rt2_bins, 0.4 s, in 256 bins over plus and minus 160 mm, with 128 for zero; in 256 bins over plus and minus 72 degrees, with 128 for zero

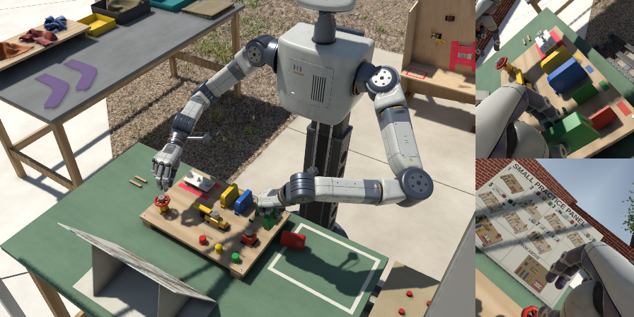R 587 -276 1005, 48 12 -87, 84 21 50, 30, tips 15 25 125, 24 69 125, 6 69 125, -10 40 66, -22 39 60. L 478 71 972, -3 -1 -100, 2 100 -1, 16, tips 15 -32 124, 23 -62 126, 6 -62 125, -10 -42 56, -22 -41 51. Base. Camera 1294 532 2013, -61 -44 -65, -57 82 -3

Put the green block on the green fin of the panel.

0 128 128 128 128 128 128 176 128 128 128 128 128 128 128 128 128 128 128 128 128 128 128 104 78 128 127 129 130 253 128 128 128 128 128 128 128 128 128 128 128 128 128 128 128 128 128 128
